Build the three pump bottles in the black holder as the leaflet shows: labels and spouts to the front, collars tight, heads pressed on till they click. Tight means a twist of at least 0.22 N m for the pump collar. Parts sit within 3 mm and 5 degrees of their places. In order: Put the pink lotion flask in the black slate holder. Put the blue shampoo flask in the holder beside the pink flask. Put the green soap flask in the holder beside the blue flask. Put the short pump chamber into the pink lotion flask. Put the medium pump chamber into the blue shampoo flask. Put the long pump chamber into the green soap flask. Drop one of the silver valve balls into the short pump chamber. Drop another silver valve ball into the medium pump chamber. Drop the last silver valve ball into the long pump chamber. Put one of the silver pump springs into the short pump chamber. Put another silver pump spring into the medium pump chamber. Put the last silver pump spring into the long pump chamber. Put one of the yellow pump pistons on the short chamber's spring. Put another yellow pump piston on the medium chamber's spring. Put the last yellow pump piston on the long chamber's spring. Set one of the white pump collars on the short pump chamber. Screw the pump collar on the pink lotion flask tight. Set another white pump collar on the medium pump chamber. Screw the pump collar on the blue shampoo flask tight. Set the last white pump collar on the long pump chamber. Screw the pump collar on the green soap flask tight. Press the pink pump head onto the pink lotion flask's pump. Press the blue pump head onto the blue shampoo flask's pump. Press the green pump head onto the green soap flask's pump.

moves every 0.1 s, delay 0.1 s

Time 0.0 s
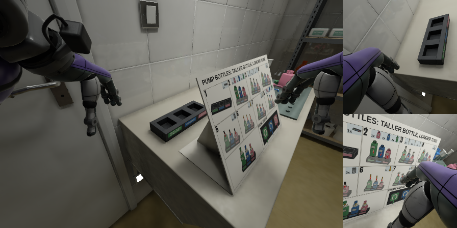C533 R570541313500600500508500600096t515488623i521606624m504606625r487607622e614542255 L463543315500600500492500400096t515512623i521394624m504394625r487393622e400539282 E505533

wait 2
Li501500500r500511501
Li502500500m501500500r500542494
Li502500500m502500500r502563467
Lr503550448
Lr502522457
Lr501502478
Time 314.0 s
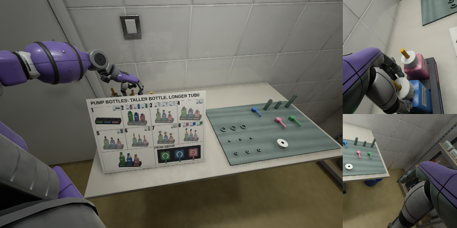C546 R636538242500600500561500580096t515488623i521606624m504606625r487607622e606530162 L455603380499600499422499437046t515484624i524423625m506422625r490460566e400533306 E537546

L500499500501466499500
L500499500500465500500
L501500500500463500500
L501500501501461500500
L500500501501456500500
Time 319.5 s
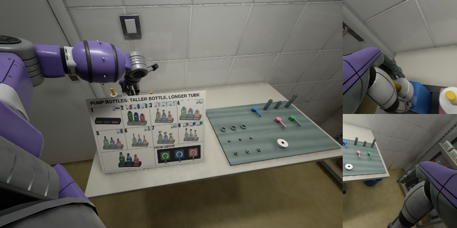C546 R636538242500600500560500580096t515488623i521606624m504606625r487607622e606530161 L455603380500600500572500431039t515481625i523427626m506427626r490460566e415533319 E537546

L500501499500550500500t501485497i499507499m500507498
L500500500500551500500t500485497m500507498r500500497
L500500500500548499500t500484497i499508499m500509498r500500497
L499500500500543499500
L499500500500541499500i500508498r500500497
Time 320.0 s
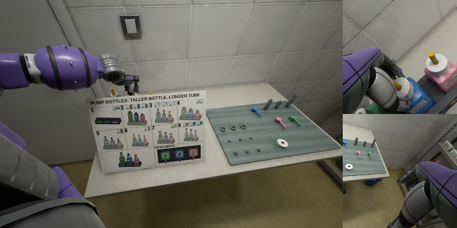C546 R636538242500600500561500580096t515488623i521606624m504606625r487607622e606530162 L455603380499600499493499400035t516478624i523428626m506427625r490460562e400534306 E537546

L500500500500538499500
L500501500500535499500r500499497
L500501500500535500500
L500500501500536500500
L500500500500536500500t500485497i499507499r500499499
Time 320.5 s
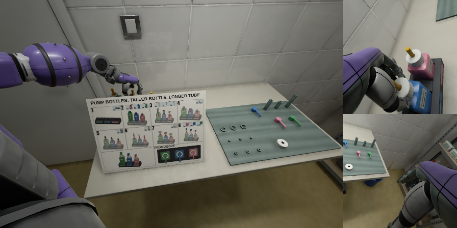C546 R636538242500600500561500580096t515488623i521606624m504606625r487607622e606530162 L455603380499600499425499434035t516479625i524429625m506428625r490459557e399533305 E537546

L500501500500537500500
L500501500500543500500e526499527
L500500500500549499500m500508498r500499499
L500500501500552500500
L501501500500549500500t500491498i499504499m500505498e552506534
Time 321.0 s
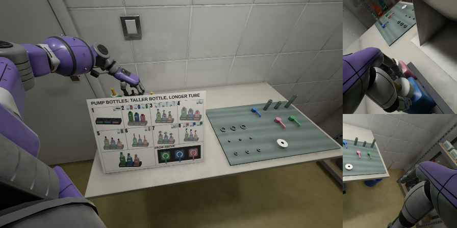C546 R636538243500600500561500580096t515488623i521606624m504606625r487607622e606530162 L455603380500600500400500499035t516479625i524429625m506428625r490458556e411534317 E537546

L501500500499539500500t500498500i500501500m500501500r500501501
L501500500500528501500t500501500i500499500m500499500
L501501499500514501500t499501500i500499500m500498500
Lt499501500i500498500m500498500
Lt499502500i500497500m500497500
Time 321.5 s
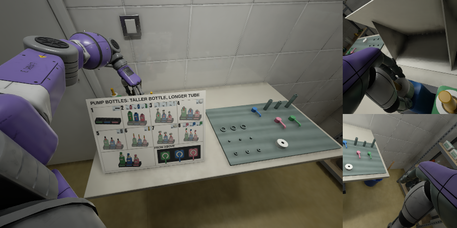C546 R636538242500600500561500580096t515488623i521606624m504606625r487607622e606530162 L455603380501600501418500557039t516481625i524427626m506426626r490458557e431537328 E537546

Lt499504500i500495500m500496500r500500502
Lr500501505
Lt499501500i500498500r500501505
L499500500r500501506
hold
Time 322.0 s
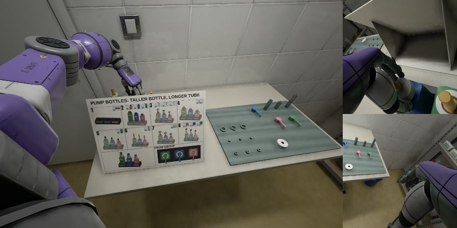C546 R636538242500600500561500580096t515488623i521606624m504606625r487607622e606530162 L455603380500600500418500557047t515485625i524422626m506422626r490459561e431537328 E537546

Lr500500503
hold
hold
L500500500500489501500
L499500501500476501500
L498500500500463500500
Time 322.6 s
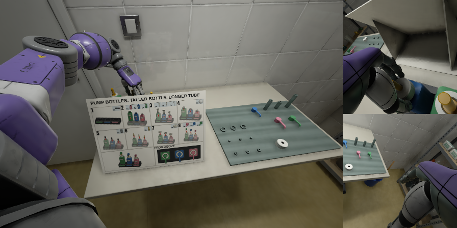C546 R636538242500600500561500580096t515488623i521606624m504606625r487607622e606530162 L455603380500600500417500556047t515484625i524422626m506422626r490460566e429536327 E537546

L499500499500454499500
L500499499500449499500
L500499500500449499500
L501500500501455499500
L501499500501461499500
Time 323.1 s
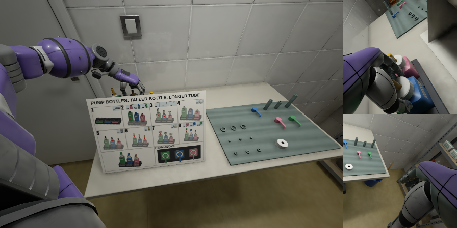C546 R636538242500600500561500580096t515488623i521606624m504606625r487607622e606530162 L454604380498600499404498472047t515484625i524422626m506422626r490460566e406534312 E537546

L501499499501464499500
L500500499501465500500
L500500500500466500500
L501500500500465499500
L501500500500463500500
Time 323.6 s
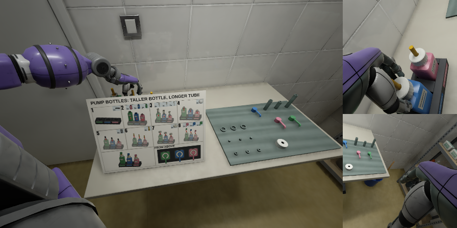C546 R636538242500600500561500580096t515488623i521606624m504606625r487607622e606530162 L455604380499600499444499417047t515484625i524422626m506422626r490460566e398533304 E537546

L500499501501461500500
L500499502501457500500
L500500501500452500500
L500501500500449500500e526498529
L500500501500448501500
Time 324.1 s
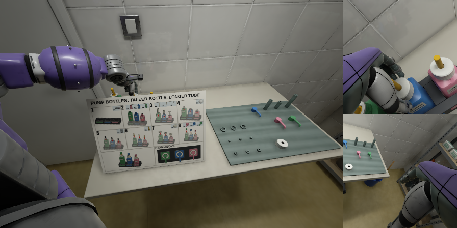C546 R636538242500600500561500580096t515488623i521606624m504606625r487607622e606530162 L455603380501600499518499402047t515484625i524422626m506422626r490460566e403534309 E537546

L499498502500453501500t500494500i500506500m500505500
L500501499499463501500
L500500499499482501500t500494500i500506500m500505500
L500500499499506501500t500499500i500506500m500506500
L499500500500527501500t501492498i499504499m500504499
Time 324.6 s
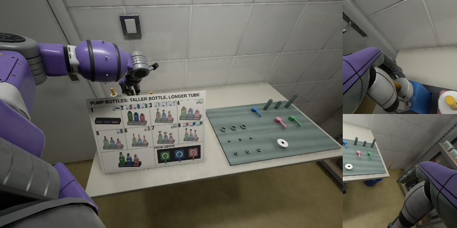C546 R636538242500600500561500580096t515488623i521606624m504606625r487607622e606530161 L455603380501600500578499437038t515480625i524427626m506426626r490460566e416532320 E537546

L499501500500540500500t501478494i498510497m500509496r500500498
L500501499500547500500t503464488i498515495m500514494r500500497
L500500500500548500500t503463486i498518495m500516494r500500497
L500500500500546500500t502463487i498519495m499517494r500500497
L499500500500544499500t502464487m499517494r500500497
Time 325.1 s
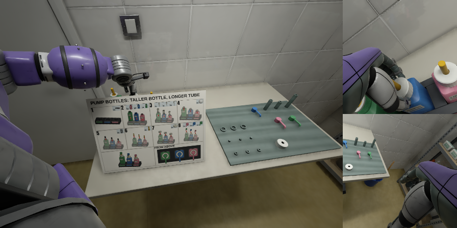C546 R636538242500600500560500580096t515488623i521606624m504606625r487607622e606530162 L455604380499600499517500402034t516478624i524429625m506428625r490459563e403534309 E537546

L499500500500542499500r500500497
L499500500500539499500r500499497
L499500501500535500500
L499500501500533500500r500499498
L499501501500534499500
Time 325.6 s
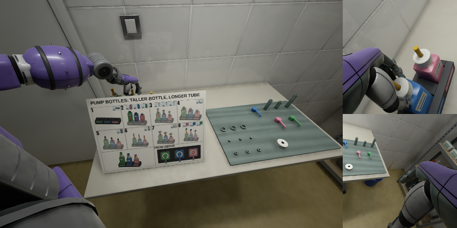C546 R636538242500600500561500580096t515488623i521606624m504606625r487607622e606530162 L455604380499600499445499416034t516478624i524429625m506428625r490459558e398533304 E537546

L499501501500534499500r500499498
L500500501500533500500
L500500501500531500500
L500500501500527499500
L500500501500522500500e515497516
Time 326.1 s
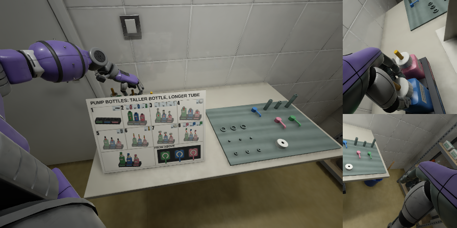C546 R636538242500600500561500580096t515488623i521606624m504606625r487607622e606530162 L455603380499600500407499463034t516478624i524429625m506428625r490457556e403534309 E537546

L501500501500519500500
L501500501500517500500
L501500500499518500500t498464486r500499500
L501500500499518500500
L501500500500518500500
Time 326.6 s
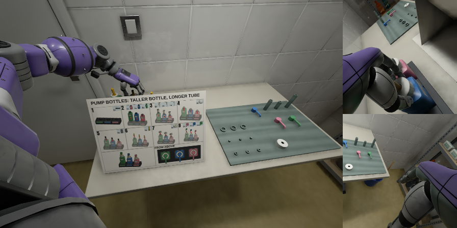C546 R636538243500600500561500580096t515488623i521606624m504606625r487607622e606530162 L455604380500600500400500495034t519478624i524429625m505429625r490457556e411534317 E537546

L500500500500518500500t494464486
L501500500500516500500
hold
Lt490464486i498520494
hold
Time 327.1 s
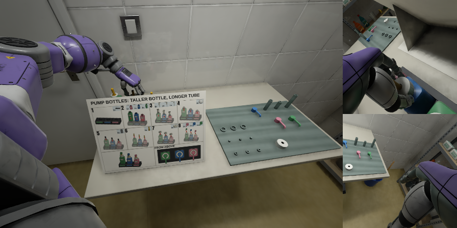C546 R636538242500600500561500580096t515488623i521606624m504606625r487607622e606530161 L455604380500600500403500525033t522477624i524428626m504430625r490457556e419535322 E537546

hold
Lt490464486m502514495
hold
L500500499500502500500
L500500499500505500500
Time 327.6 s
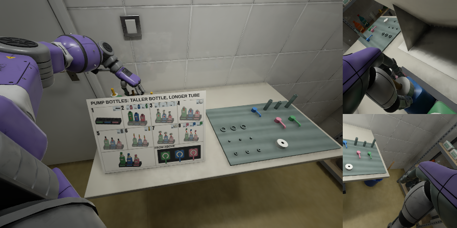C546 R636538242500600500561500580096t515488623i521606624m504606625r487607622e606530161 L455604380500600500403500524033t519477624i524428626m505430625r490457556e419535322 E537546

L501500499500507500500t490465486
L501500499500508500500
L500500499500508501500
L501500499500506501500
hold
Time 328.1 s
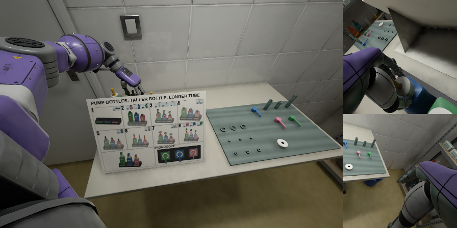C546 R636538242500600500561500580096t515488623i521606624m504606625r487607622e606530161 L455604380500600500406500533033t517477624i524428626m505430625r490457556e422536323 E537546

L500500499
hold
Lt497474492i498515496m501511496
L500499499t496491498i500505499m501504499
Lt500501500i500499500m500499500
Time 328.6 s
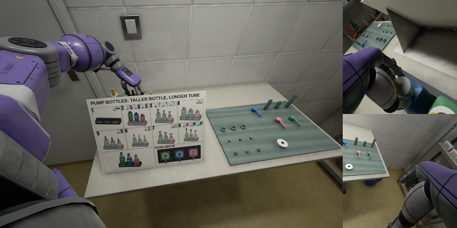C546 R636538243500600500561500580096t515488623i521606624m504606625r487607622e606530161 L455604380500600500406500534033t517477624i524428626m505430625r490457556e422536324 E537546

L500498499t499501500i500499500
L500496499500500500500t499501500i500498500m500498500
L500488500500493500500t499501500i500498500m500498500
L500481500500487500500t499505500i500495500m500494500r500501501
L500485500500490500500t498506500i499495500m501493500r500502505
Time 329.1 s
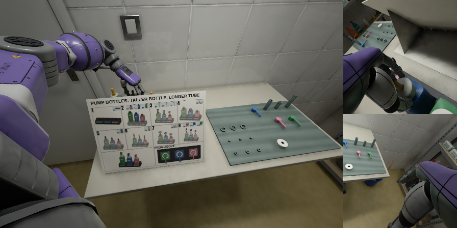C546 R636538242500600500561500580096t515488623i521606624m504606625r487607622e606530161 L455603380500600500406500533039t517481625i524425626m505428625r490457556e420535323 E537546

Lt498504500i499498500m501496500r500501505
Lt499501500m501499500r500501505
Lt499499500r500501505
L500498500
L499486500r500501503e498493499
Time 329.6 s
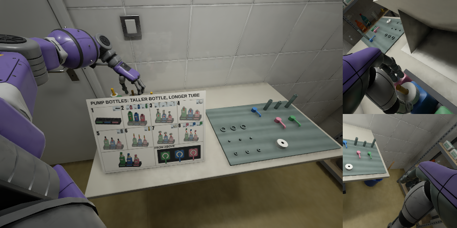C546 R636538243500600500561500580096t515488623i521606624m504606625r487607622e606530161 L455598380499600500403499522049t516486625i524421626m506422625r490459562e416533320 E537546

L499473500e496489497
L500468500
L500472499
L500484500
hold
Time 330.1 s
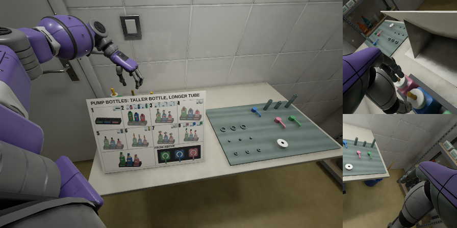C546 R636538242500600500561500580096t515488623i521606624m504606625r487607622e606530162 L455585380500600500403500523048t515485625i524421626m506422625r490460566e415529319 E537546

hold
hold
hold
B503497500
B508492500
B514486500
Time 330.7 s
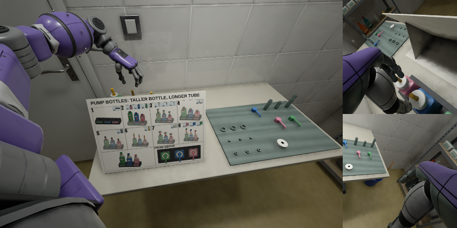C546 R636538242500600500561500580096t515488623i521606624m504606625r487607622e607530162 L455584380500600500403500523048t515485625i524421626m506422625r490460566e415529319 E537546

L503500500 B519480500
B523476501
B527472501
B530469500
B532467500
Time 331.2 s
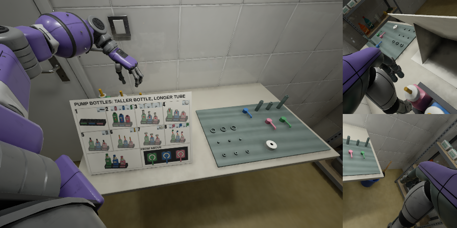C546 R636538242500600500561500580096t515488623i521606624m504606625r487607622e607530162 L455584380500600500403500523048t515485625i524422626m506422625r490460566e415529319 E537546

B534465501
B535464501
B534465501
B533466500
B530469500
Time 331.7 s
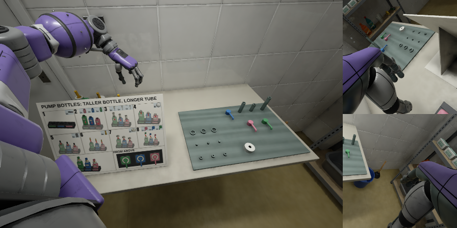C546 R636538242500600500561500580096t515488623i521606624m504606625r487607622e609530162 L455584380500600500403500523048t515485625i524422626m506422625r490460566e417529320 E537546

B527472500
B523476501
B519480501
B514485500
B509491500
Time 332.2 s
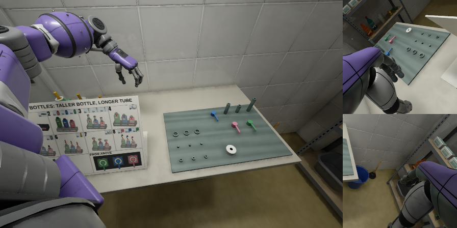C546 R636538243500600500560500580096t515488623i521606624m504606625r487607622e606530162 L455584380499600500403499523048t515485625i524422626m506422625r490460566e414529319 E537546

hold
hold
hold
hold
hold
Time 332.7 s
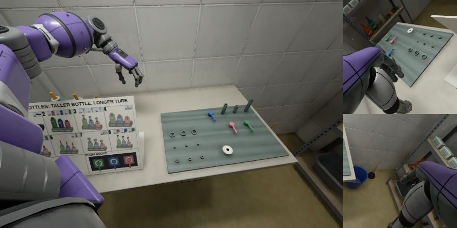C546 R636538242500600500560500580096t515488623i521606624m504606625r487607622e606530162 L455584380500600500403500523048t515485625i524422626m506422625r490460566e415529319 E537546

hold
hold
hold
L516505495500498500500
L533510490500495500500t500503500i500498500m500497500
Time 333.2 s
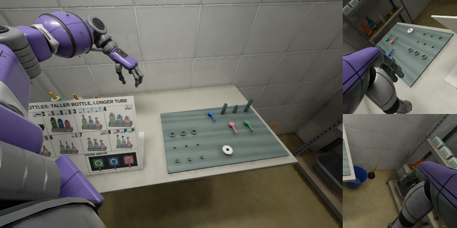C546 R636538242500600500561500580096t515488623i521606624m504606625r487607622e606530162 L455584380500600500403500523048t515485625i524422626m506422625r490460566e415529319 E537546

L544513486500492500500t500505500i500496500m500495500
L548514484500491500500t500504500
L550515482500490499500
L551515481500488499500
L549515481501488499500e506497504
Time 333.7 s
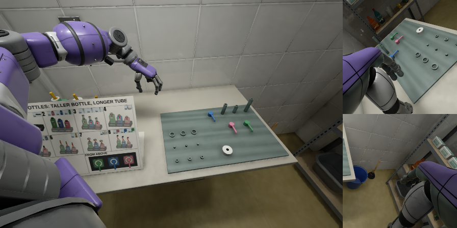C546 R636538242500600500561500580096t515488623i521606624m504606625r487607622e606530162 L478591373499600500400499508056t515489625i524418626m506417625r490460566e414530319 E537546

L550516479501488499500
L549515478500488499500
L549516476500489499500
L549515476500489499500e525494514
L549515475500488500500e530491515
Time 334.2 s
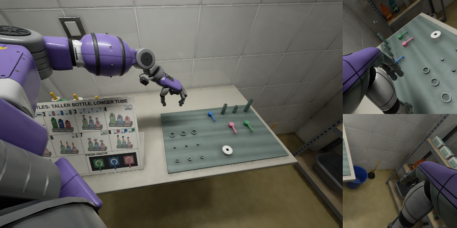C546 R636539243500600500561500580096t515488623i521606624m504606625r487607622e606530161 L505600361499600500401499486057t515489625i524418626m506417625r490460566e421530323 E537546

L548515474501488500500e534499515
L547515473501489499500e534505513
L546516472500488499500
L546515472500488499500
L544515472500488499500
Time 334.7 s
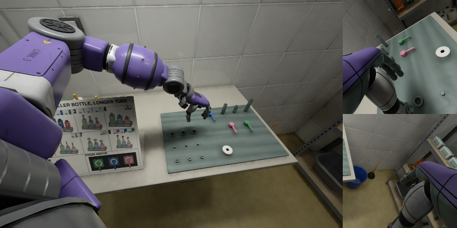C546 R636538243500600500561500580096t515488623i521606624m504606625r487607622e606530162 L530608347499600500406499465057t515489625i524418626m506417625r490460566e440530331 E537546

L545516470500488499500
L544516469501489500500e549520502
L542515470501491500500e549517499
L535512474500494499500e541515496
L527510479500496499500
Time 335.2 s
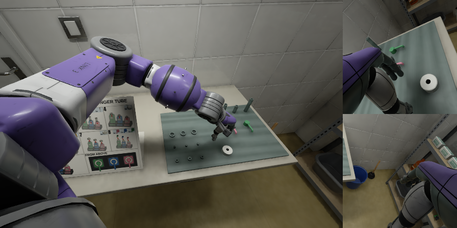C546 R636538242500600500561500580096t515488623i521606624m504606625r487607622e606530162 L554616330499600500415500447057t515489625i524418626m506417625r490460566e465540333 E537546

L515505488
L505502496500499500500
hold
L499500500
L499502500
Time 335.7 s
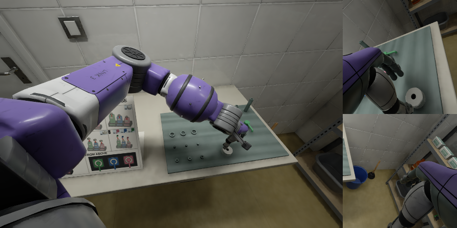C546 R636538242500600500561500580096t515488623i521606624m504606625r487607622e606530162 L562619325500600500418500443057t515489625i524418626m506417625r490460566e473543331 E537546

L500509500
L500518499
L500522499
L500521499
L500518500
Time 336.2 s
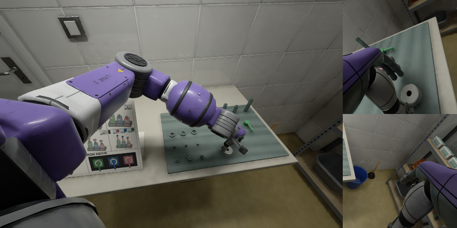C546 R636538242500600500561500580096t515488623i521606624m504606625r487607622e606530162 L562624324500600500418500443057t515489625i524418626m506417625r490460566e474548330 E537546

L500514500t500496500i500502500m500503500e503506498
L500512500t500494500i500504500m500505500
L500509500i500504500
L500505500t500495500i500505500m500505500
L500501500t500496500i500505500m500505500
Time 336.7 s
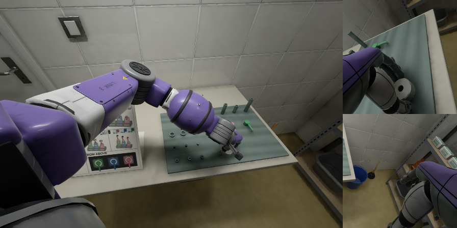C546 R636538242500600500561500580096t515488623i521606624m504606625r487607622e606530162 L562633324500600500417500444048t515484625i523421626m506421625r490460566e475552329 E537546

Lt500496500i500506500m500505500
Lt500496500i500506500m501505500
Lt500496500i500506500m501505500
Lt500501500i500501500m500502500
Lt501494499i500503499
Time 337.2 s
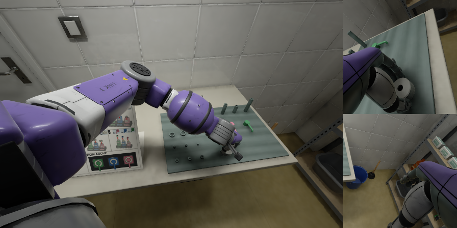C546 R636538242500600500561500580096t515488623i521606624m504606625r487607622e606530162 L562633324500600500417500444038t515481625i524428626m507428625r490460566e475552329 E537546

Lt501487497i499506498m500503498r500500497
L500499500t501483496i499508498m500506498
L500492500t501485497r500500497
L500485500i499509498r500500497
L500483500m500507498
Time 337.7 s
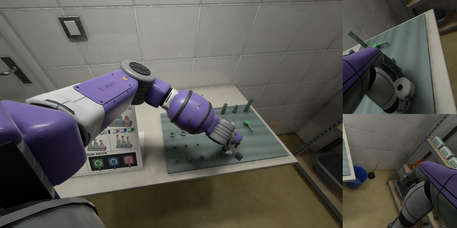C546 R636538242500600500561500580096t515488623i521606624m504606625r487607622e606530162 L562632324500600500417500444036t515479624i524428625m506428625r490460563e475552329 E537546

L500486500r500500497
L500491501
L500497500r500499497
hold
hold
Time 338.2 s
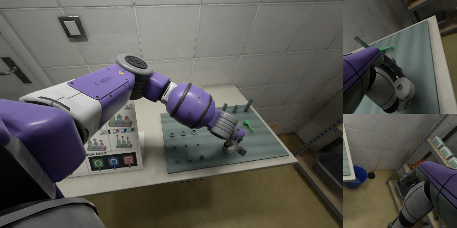C546 R636538242500600500561500580096t515488623i521606624m504606625r487607622e606530162 L562626324500600500418500443035t515479624i524428625m507429625r490459559e474548330 E537546

L500488500r500499499e500490502
L500475500e498482503
L500465500e496478504
L500460500t502485497r499499499e496476504
L500458500e495475504
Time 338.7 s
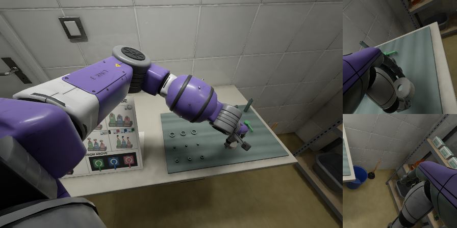C546 R636538243500600500561500580096t515488623i521606624m504606625r487607622e606530162 L562617324500600500417500444035t515479624i524428625m507429625r490458557e473542331 E537546

L500458500e496475502
L500466500
L500475500
L500488500
L501495500
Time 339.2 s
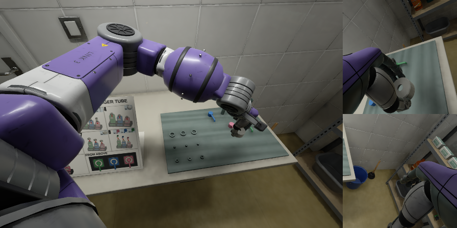C546 R636538243500600500561500580096t515488623i521606624m504606625r487607622e606530162 L562598324500600500417500444035t515479624i524428625m507429625r489457556e471531333 E537546

hold
hold
hold
B498502500
B494507500
B489512500
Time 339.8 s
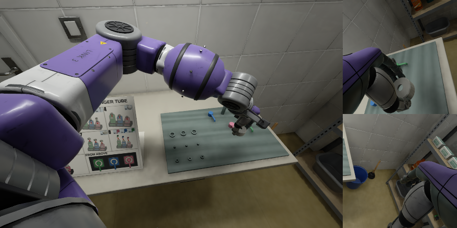C546 R636539243500600500561500580096t515488623i521606624m504606625r487607622e606530161 L562596324500600500417500444035t515479624i524428625m507429625r489457556e470531333 E537546

B484516500
B480519500
B477523500
B474527500
B471530500
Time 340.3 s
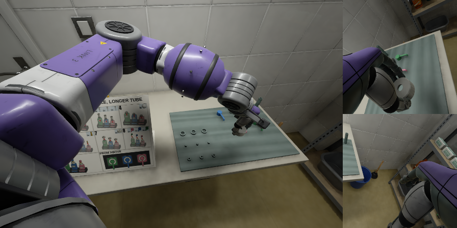C546 R636539243500600500560500580096t515488623i521606624m504606625r487607622e608530162 L562596324500600500417500444035t515479624i524428625m507429625r489457556e472531333 E537546

B469532500
B466535500
B465536500
B464536501
B463537501
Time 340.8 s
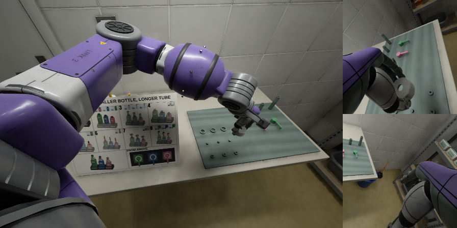C546 R636538243500600500560500580096t515488623i521606624m504606625r487607622e606530162 L562596324500600500417500444035t515479624i524428625m507429625r489457556e471531333 E537546

B464537500
B465536500
B466534500
B468533500
B470531500
